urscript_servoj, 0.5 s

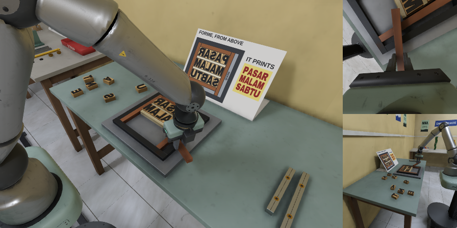R joints 38 24 8 115 11 44 -105, 445 -199 84, 7 17 -98, 92 -40 0, 19. Torso joints 485. Base. Camera 112 -468 587, 56 51 -66, 67 -74 -1
servoj([0.6556, 0.4202, 0.1309, 1.9990, 0.1905, 0.7606, -1.8336])
rq_move(212)
set_torso([0.485])
set_base([0.000, 0.000, 0.0000])

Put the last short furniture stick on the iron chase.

servoj([0.5625, 0.3588, 0.2802, 2.1323, 0.2111, 0.7287, -1.9259])
rq_move(235)
